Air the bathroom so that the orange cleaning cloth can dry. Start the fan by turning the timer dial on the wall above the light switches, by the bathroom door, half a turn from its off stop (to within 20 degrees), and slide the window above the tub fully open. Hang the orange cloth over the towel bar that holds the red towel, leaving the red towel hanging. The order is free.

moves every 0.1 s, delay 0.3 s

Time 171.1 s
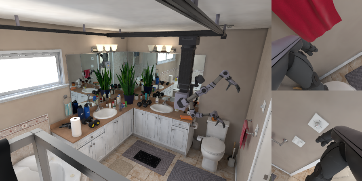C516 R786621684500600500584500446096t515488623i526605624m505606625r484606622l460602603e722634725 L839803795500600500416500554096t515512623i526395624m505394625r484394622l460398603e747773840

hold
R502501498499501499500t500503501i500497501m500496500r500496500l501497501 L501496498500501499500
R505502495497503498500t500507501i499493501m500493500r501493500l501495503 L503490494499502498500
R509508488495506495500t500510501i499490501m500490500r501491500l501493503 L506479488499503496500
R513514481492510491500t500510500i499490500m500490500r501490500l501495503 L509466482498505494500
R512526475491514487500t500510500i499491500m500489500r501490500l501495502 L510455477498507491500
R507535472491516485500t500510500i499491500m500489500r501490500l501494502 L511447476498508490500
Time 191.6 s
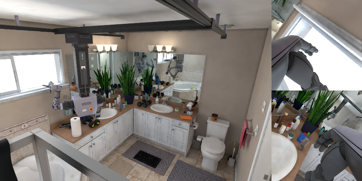C516 R354737886516593533541463583060t515509624i524584625m505585625r486585622l464585610e351768808 L181642786403486519484483403096t515512623i526397625m505394625r484394622l460398603e217718768

B508461479
B509456476
B511450473
B512445470
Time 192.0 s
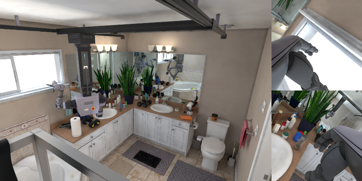C516 R367737892518593533544463582060t515509624i524584625m505585625r486585622l464585610e361768814 L190642799404486523480483404096t515512623i526397625m505394625r484394622l460398603e226718780

B513440467
B513437466
B513433464
B513431463
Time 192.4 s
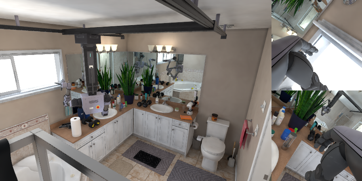C516 R394737904520593531550463578060t515509624i524584625m505585625r486585622l464585610e382768826 L210642824406487530472483405096t515512623i526397625m505394625r484394622l460398603e245717803

L500500500 B514429461
B515427460
B515428461
B514428462
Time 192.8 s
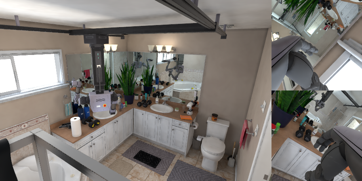C516 R432737916523593529558463572060t515509624i524584625m505585625r486585622l464585610e412768840 L241642856409487540463483409096t515512623i526397625m505394625r484394622l460398603e273717831

B514430463
B514431462
B513435464
L499500499500500501500 B513437466
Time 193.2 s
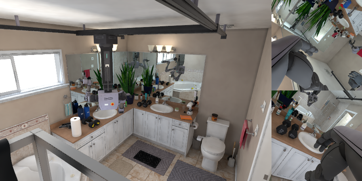C516 R475737925526593526566463565060t515509624i524584625m505585625r486585622l464585610e446768851 L279642887414487550453483414096t515512623i526397625m505394625r484394622l460398603e307717858

B512441468
L500500500 B512445470
B510451474
B509458478
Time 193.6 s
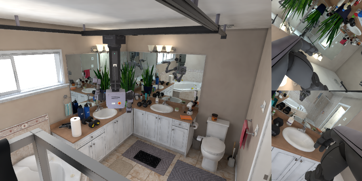C516 R515737928529593523573463558060t515509624i524584625m505585625r486585622l464585610e479768858 L316642911420486559444482419096t515512623i526397625m505394625r484394622l460398603e341718880

B508465481
B507470483
B505477487
B503484491
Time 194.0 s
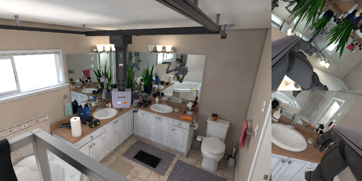C516 R546737928531593521577463552060t515509624i524584625m505585625r486585622l464585610e504768861 L345642927425486565438482424096t515512623i526397625m505394625r484394622l460398603e368718894

B502492495
B502496498
B505495497
B510491493
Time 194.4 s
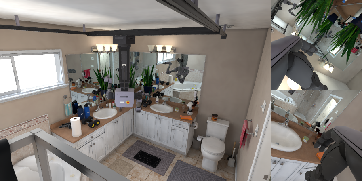C516 R561737926532593519579463549060t515509624i524584625m505585625r486585622l464585610e516768862 L361642934428486568435482426096t515512623i526397625m505394625r484394622l460398603e382718900

B516485488
B521479485
B526473481
B530469478
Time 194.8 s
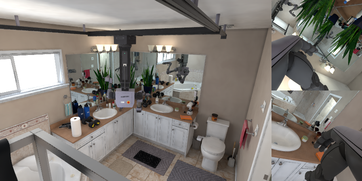C516 R564737927532593519580463548060t515509624i524584625m505585625r486585622l464585610e519768863 L364642937429486569434482427096t515512623i526397625m505394625r484394622l460398603e385718903

B535465474
B538462472
B541458469
B544455467
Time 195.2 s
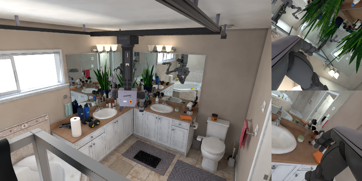C516 R581737932533593517582463543060t515509624i524584625m505585625r486585622l464585610e532768870 L382642953432486572430482431096t515512623i526397625m505394625r484394622l460398603e401718917

B547451465
B549449463
B550448462
B552446461
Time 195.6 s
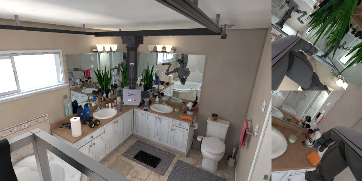C516 R608737938534593514586463536060t515509624i524584625m505585625r486585622l464585610e554768881 L412642976439486578424482437096t515512623i526397625m505394625r484394622l460398603e428718939

B552446461
B551447462
B550448462
B550449463
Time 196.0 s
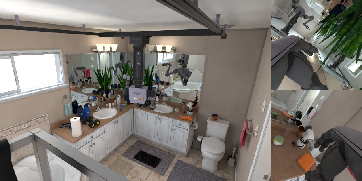C516 R644737942536593510589463526060t515509624i524584625m505585625r486585622l464585610e584768891 L453642999448486584418482446096t515512623i526397625m505394625r484394622l460398603e465718963

B548450464
B545453466
B542456468
B540460470
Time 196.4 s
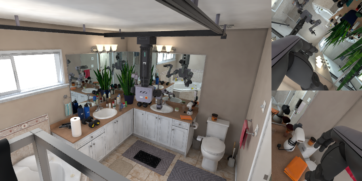C516 R680737942536593506592463516060t515509624i524584625m505585625r486585622l464585610e615768898 L497642999458486590412482456096t515512623i526397625m505394625r484394622l460398603e504718983

B536464473
B531468477
B528472480
B523478483
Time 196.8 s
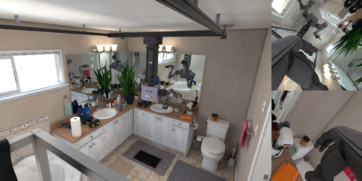C516 R711737939537593503593463507060t515509624i524584625m505585625r486585622l464585610e641768901 L536642999467486593408482464096t515512623i526397625m505394625r484394622l460398603e540718996

B518482487
B512487491
B507493495
hold
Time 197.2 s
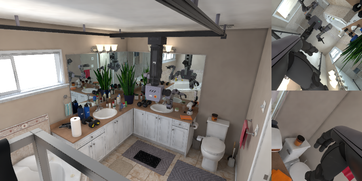C516 R730737935537593500593463501060t515509624i524584625m505585625r486585622l464585610e659768902 L562642999472486595406482470096t515512623i526397625m505394625r484394622l460398603e563718999

hold
hold
hold
R500509500500500502500
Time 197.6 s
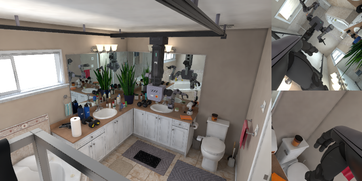C516 R736737934537593500593463500060t515509624i524584625m505585625r486585622l464585610e664768902 L570642999474486596406482472096t515512623i526397625m505394625r484394622l460398603e570718999

R500521499500500504500
R501535499500500507500
R501546499500500509500
R501555498500500511500
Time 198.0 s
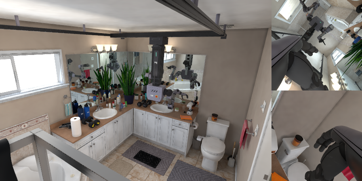C516 R735738934536593500593464500060t515509624i524584625m505585625r486585622l464585610e663768901 L569642999474486596406482472096t515512623i526397625m505394625r484394622l460398603e569718999

R501560498501500512500
R501562498501500512500
R501563498500500512500
R501564498500500512500
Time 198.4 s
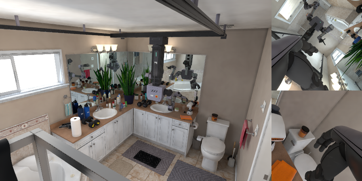C516 R735757933524597499597476500060t515509624i524584625m505585625r486585622l464585610e662772890 L569642999474486596406482472096t515512623i526397625m505394625r484394622l460398603e569718999

R501562498501501510500
R501557499501500506500
R500549499500500503500
R500538500
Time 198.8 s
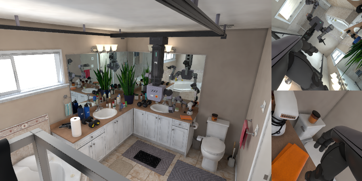C516 R735784933506600500600494499060t515509624i524584625m505585625r486585622l464585610e662775876 L569642999474486596406482472096t515512623i526397625m505394625r484394622l460398603e569718999

R500524500
R500513500
hold
hold
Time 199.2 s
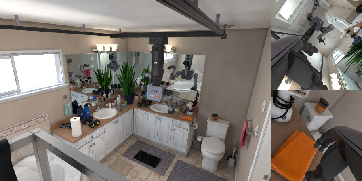C516 R735805932500600500600500499060t515509624i524584625m505585625r486585622l464585610e660776871 L569642999474486596406482472096t515512623i526397625m505394625r484394622l460398603e569718999

hold
R500508502
R500518504500499500500
R501529507500498500500
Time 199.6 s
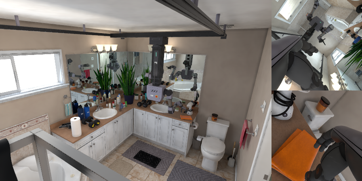C516 R735808932500600500600500499060t515509624i524584625m505585625r486585622l464585610e659776870 L569642999474486596406482472096t515512623i526397625m505394625r484394622l460398603e569718999

R501537508
R501540508501498500500
R501539507
R501531504
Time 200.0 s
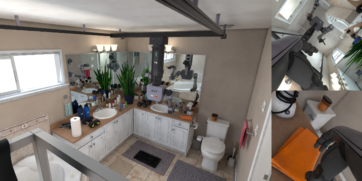C516 R736815934500600500600500500060t515509624i524584625m505585625r486585622l464585610e658776871 L569642999474486596406482472096t515512623i526397625m505394625r484394622l460398603e569718999

R500524503
R500517501
R500513500
R499507500
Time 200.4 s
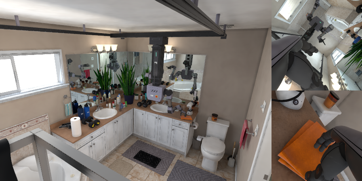C516 R736831937500600500600500502060t515509624i524584625m505585625r486585622l464585610e658776874 L569642999474486596406482472096t515512623i526397625m505394625r484394622l460398603e570718999

R499504499
hold
Ri500501501
Rt500502500i500498501m500499501r500498500l500499500
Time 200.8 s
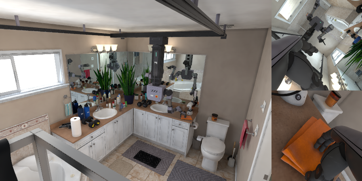C516 R736836937501600500600499502060t515509624i524584625m505584625r486585622l464585610e657776875 L569642999474486596406482472096t515512623i526397625m505394625r484394622l460398603e569718999

Rt500505500i500495500m500495500r500495500l501496500
hold
R498504499t500505500i500495500m500495500r500495500l501496500
Rt500504500i500495500m500495500r500495500l501497500
Rt500504500i500495500r500495500l501496500
Rt500504500i500495500m500495500r500495500
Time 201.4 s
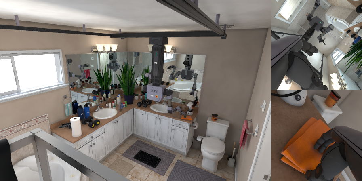C516 R737836937501600501600499502053t515512624i524581625m505581625r486581622l465581610e657776875 L569642999474486596406482472096t515512623i526397625m505394625r484394622l460398603e569718999

Rt500504500i500495500r500495500l501497500
Rt500504500i500495500m500496501r500495500l501497500
Rt500504500i500495500m500496501r500495500l501497500
Rt500505500i499495500m500495500r500495500l501496500
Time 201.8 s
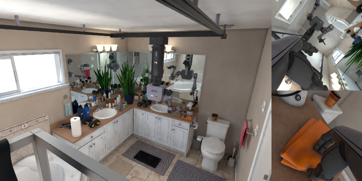C516 R737836937501600501600499502045t515517624i523577625m505576625r487576622l466577610e657776875 L569642999474486596406482472096t515512623i526397625m505394625r484394622l460398603e569718999

Rt500505500i499495500m500495500r500495500
Rt500505500i499494500m500495500r500494500l501496500
Rt500505500i499494500m500495500r500494500l501496500
R497502499t500506500i499494500m500495500r501494500l501495500
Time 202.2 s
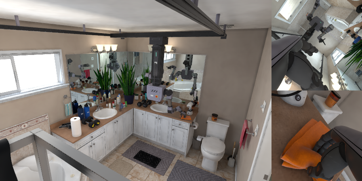C516 R737836937501600501600499502036t515521625i523572626m505571625r487570622l467573610e657776875 L569642999474486596406482472096t515512623i526397625m505394625r484394622l460398603e569718999

R497495499t500506499i499493499m500495500r501494500l501494500
R498486499t500507499i499493499m500495500r501494499l501494500
R499474498i499493500m500495500r501494499l501494500
R500464498t500506500m500495500r501494500l501494500
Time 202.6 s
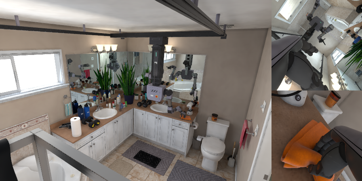C516 R737836937501600501600499502026t515525625i522567626m505566625r488563622l468568610e657776875 L569642999474486596406482472096t515512623i526397625m505394625r484394622l460398603e569718999

R500454496t500501499i499493499m500494499l501494500
R500449494i499491499m500493499r501494500l501493500
R500445492i499491499r501493499l501493499
R500444491i499491499m500494500r501493499l501493499
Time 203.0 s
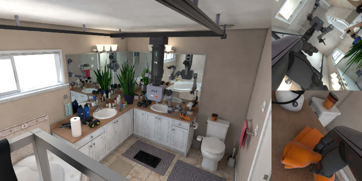C516 R736826936500600501600500502020t515527625i522562627m505561626r488557622l469560610e657776873 L569642999474486596406482472096t515512623i526397625m505394625r484394622l460398603e569718999

R499444492i499491498m500494499l501495500
R500445494499499500500i499491497m500493499
R502449507500496498500i500495498m500493499
R503451520501493495500i500497499m500493499
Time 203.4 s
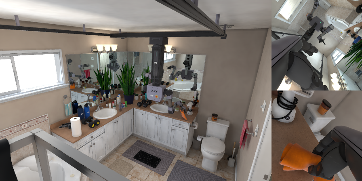C516 R736803933500600501600500502019t514522625i521555627m505556626r489550622l471551609e660776871 L569642999474486596406482472096t515512623i526397625m505394625r484394622l460398603e569718999

R503454526502491494500t502517498i499493498m500497498
R502453525502491493500t503532492i499484494m500493495
R502451523502491492500t504545483i498476489m500488493
R500451521502492492500t505546480i498475487m500486492
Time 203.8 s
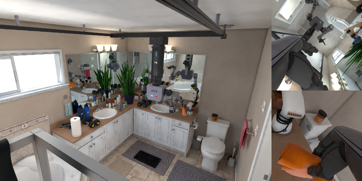C516 R736782936504600502600496508017t514520625i521553626m505551627r489549622l472548610e665774877 L569642999474486596406482472096t515512623i526397625m505394625r484394622l460398603e569718999

R499451518502492492500i498475487m500485492
R499449516502492492500t505544480i498474487
R498449513502493491500
R497448511501493491500m500484492
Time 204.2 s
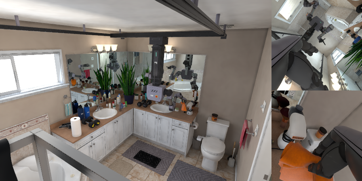C516 R737761946514599506597485520011t515526625i521552626m505553627r489549622l472548610e667771892 L569642999474486596406482472096t515512623i526397625m505394625r484394622l460398603e570718999

R495453509501494492500m500483492
R496460506501495493500t504543480
R496472503501496494500
R498482501m500483491
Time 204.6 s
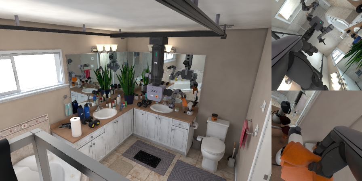C516 R736739952526596510591472530011t516528625i521553626m505553627r489549622l472548610e668765906 L569642999474486596406482472096t515512623i526397625m505394625r484394622l460398603e570718999

R499493500500499499500t504543480
R500497500500499499500
hold
hold
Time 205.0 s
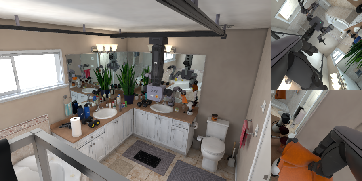C516 R735727954533594513587465534010t516528625i521553627m505553628r489549622l472548610e668760914 L569642999474486596406482472096t515512623i526397625m505394625r484394622l460398603e569718999

hold
hold
hold
hold
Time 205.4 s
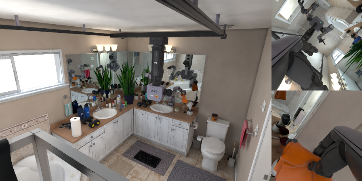C516 R735726954533593513587464535010t516528625i521554627m505553628r489549622l472548610e668759915 L569642999474486596406482472096t515512623i526397625m505394625r484394622l460398603e569718999

hold
hold
hold
B499499499
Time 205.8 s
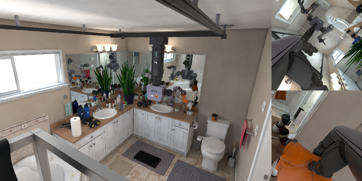C516 R735726954533593513587464535010t516528625i521554627m505553628r489549622l472548610e668759915 L569642999474486596406482472096t515512623i526397625m505394625r484394622l460398603e569718999

B497493495
B493483489
B488472482
B484463476
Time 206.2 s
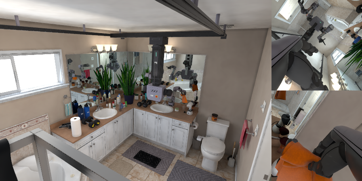C516 R735726953533593513587464535010t516528625i521554627m505553628r489549622l472548610e668759914 L569642999474486596406482472096t515512623i526397625m505394625r484394622l460398603e570718999

B480455471
B477448466
B475443463
Rr500497499 B474440460
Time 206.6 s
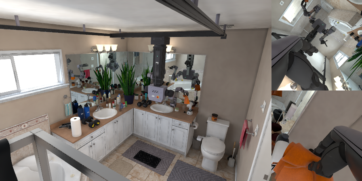C516 R744726937534593512588464531010t516528625i521554627m505553628r489549622l472548610e676759901 L583642999479486597404482477096t515512623i526397625m505394625r484394622l460398603e582718997

B473438459
B472436458
B472437459
B473441461
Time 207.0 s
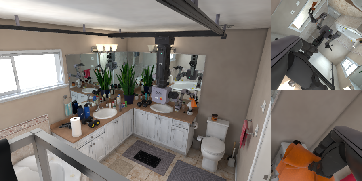C516 R763726899535593508591464521010t515528625i521553627m505553628r489550623l472548610e691759871 L614642999489486598402482487096t515512623i526397625m505394625r484394622l460398603e608718976

B476447465
Rm500482490 B480453470
Rt506544480 B483460474
B487469479
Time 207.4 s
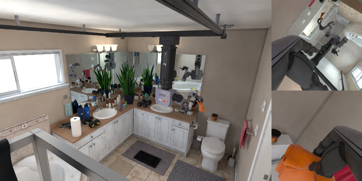C516 R780726854536593504593464510010t514528625i521553626m505553628r489550623l472548610e704759835 L645642988501486599402482499096t515512623i526397625m505394625r484394622l460398603e634718949

B491479486
B495489493
B499494496
B500490493
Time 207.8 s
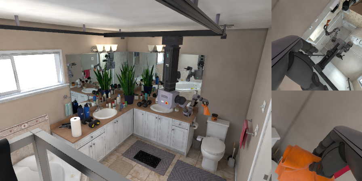C516 R787726824536593501593464503010t514528625i521553626m505553628r489550623l472548610e711759810 L663642968509486599402482506096t515512623i526397625m505394625r484394622l460398603e650718930

B500479487
B499466480
B498457474
B498448469
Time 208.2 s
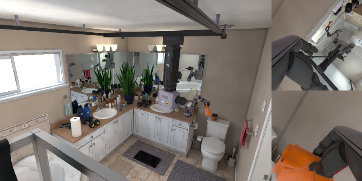C516 R788726817536593500593464501010t514528625i521553626m505553628r489550623l472548610e712759805 L668642963511486598402482508096t515512623i526397625m505394625r484394622l460398603e654718925

B497441465
B497437462
B496433459
B496431458
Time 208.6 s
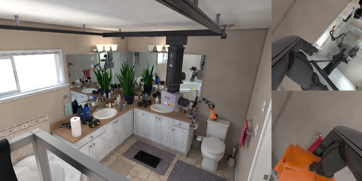C516 R798726791536593498593464494010t513528625i521553626m505553628r489550623l472548610e721759785 L689642946518486597403482516096t515512623i526397625m505394625r484394622l460398603e672718909

Rr501492496 B497432459
R499500501500501500500 B497434460
R500500500 B497438463
B497444466
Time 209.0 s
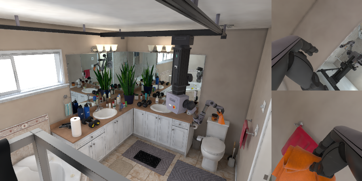C516 R811726749535593494592464483010t512527625i521552626m505553628r489550623l472548610e733759751 L720642915529486595405482527096t515512623i526397625m505394625r484394622l460398603e698718881

B498452471
B499462476
B499471482
B499481488
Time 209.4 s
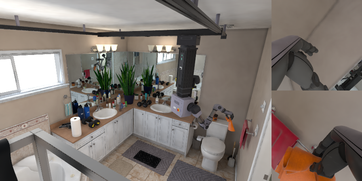C516 R818726706534593490589464473010t511527625i521552626m505553628r489549623l472548610e741760718 L746642882540486591409482537096t515512623i526397625m505394625r484394622l460398603e721718850

hold
hold
hold
B500499500
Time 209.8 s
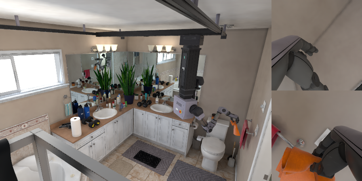C516 R819726685533593488588464468010t511527625i521552626m505553628r489549623l472548610e743759701 L757642864545486588411482542096t515512623i526397625m505394625r484394622l460398603e731718834

hold
hold
hold
hold
